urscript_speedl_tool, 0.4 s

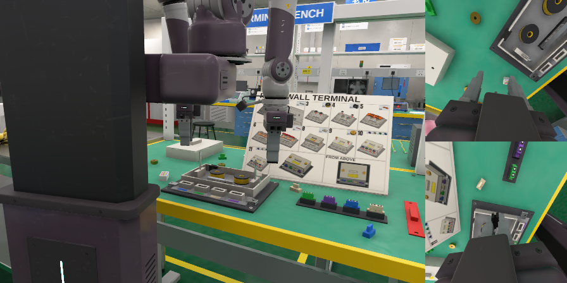R 164 200 769, 0 100 -2, -9 -2 -100, 14. L -80 194 932, 1 100 0, -5 0 -100, 56. Base. Camera 308, 0 21 98, 100 -2 0

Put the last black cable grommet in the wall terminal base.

speedl(in_tool([-0.062, -0.160, 0.099, 0.01, -0.01, 0.86]), a=5) # right
rq_move(255) # right
speedl(in_tool([-0.259, -0.033, 0.066, 0.00, -0.01, -1.33]), a=5) # left
rq_move(103) # left
set_base([0.000, 0.000, 0.000])
